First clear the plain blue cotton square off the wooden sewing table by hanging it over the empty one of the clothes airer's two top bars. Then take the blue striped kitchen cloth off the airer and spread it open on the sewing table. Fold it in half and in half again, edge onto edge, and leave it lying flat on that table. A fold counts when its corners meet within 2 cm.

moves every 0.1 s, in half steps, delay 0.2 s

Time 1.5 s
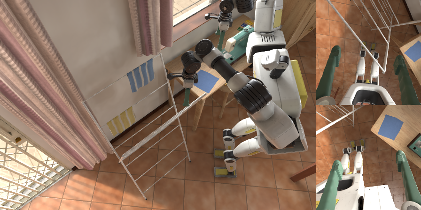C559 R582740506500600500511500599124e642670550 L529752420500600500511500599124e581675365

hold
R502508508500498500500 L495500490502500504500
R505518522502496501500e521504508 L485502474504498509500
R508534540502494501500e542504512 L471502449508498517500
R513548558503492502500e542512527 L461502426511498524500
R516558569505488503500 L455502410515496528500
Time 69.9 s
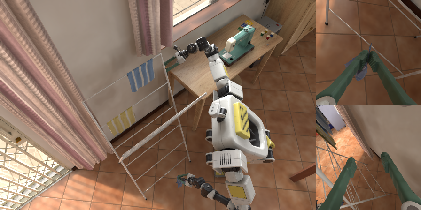C559 R500837541418550473480519596060e601849595 L528999372443574535534483592002e633942296

R503476499e504476498 L500476500e505480503
R500470500e504470498 L500472500e503476502
R500464500e504464498 L500464500e503470502
R503456499e502458497 L500456500e503464502
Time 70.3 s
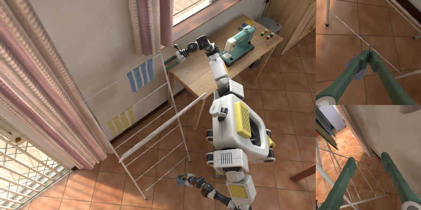C559 R501834541418550473480519596060e601846595 L528999372443574535534483592002e634939296

R503452499e500454496 L498452499e503460502
R500446500e499452494 L498448499500500500500e503458499
R500448500e499452494 L500448500e501458498
R500452500e500456496 L500452500e503458499
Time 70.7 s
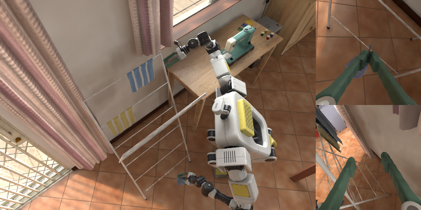C559 R501824541418550473480519596060e601837594 L528997372443574535534483592002e634932297

R500454500e502456497 L499454502e503458502
R501456498e507456497 L499456502e505458503
R501454498e505456496 L500456500500500500500e503458502
R500458500e504460498 L500460500e505460503
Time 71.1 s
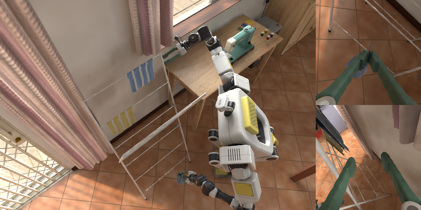C559 R501812541418550473480519596060e602824592 L528985372442574535534483592002e635920298

R499458502e504460498 L500460500e505460503
R499458502e504460498 L500456500e503458502
R500456500e504458498 L500454500500500500500e503458502
R501458498e506460499 L500458500e502460504
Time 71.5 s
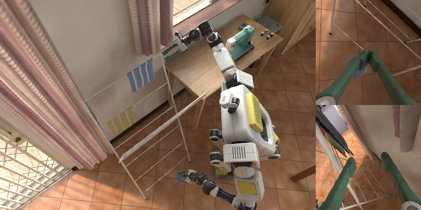C559 R501803541418550473480519596060e602816592 L528977372442574535534483592002e635913298

R500456500e504460498 L500458500e503460502
R500458500e504460498 L500458500e503460502
R500458500e502460497 L500458500e502460501
R500458500e504460498 L500460500e502462501
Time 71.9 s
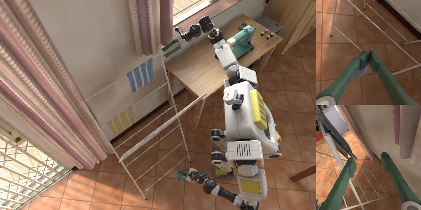C559 R501793541418550473480519596060e603805591 L528966372442574535534483592002e636902299

R499460502e504462498 L500462500e501464503
R499462502e504464498 L500462500e501464503
R498462499e504464498 L500460500e502462501
R499458497e502460497 L500458500e502462501
